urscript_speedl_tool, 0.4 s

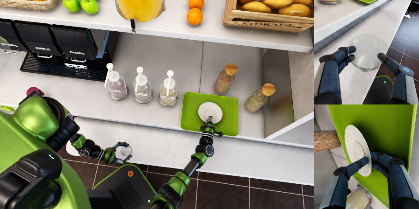R 305 1295 427, 21 69 69, -20 72 -66, 0, tips 0 -3 142, 12 11 143, -12 11 143. L -180 1314 247, 80 50 32, 37 0 -93, 51, tips 0 35 145, 12 -32 147, -12 -34 147. Camera 1402, -1 92 38, 100 1 0

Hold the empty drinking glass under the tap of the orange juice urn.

speedl(in_tool([0.000, 0.000, -0.004, -0.03, 0.00, 0.00]), a=5) # right
rq_move(238) # right
set_thumb([0.000, -0.033, 0.007]) # right
set_index([0.000, 0.025, 0.005]) # right
set_middle([0.000, 0.026, 0.005]) # right
speedl(in_tool([0.063, 0.147, 0.129, 0.20, -0.03, -0.11]), a=5) # left
rq_move(181) # left
set_thumb([0.000, 0.000, 0.000]) # left
set_index([0.000, 0.000, 0.000]) # left
set_middle([0.000, 0.000, 0.000]) # left
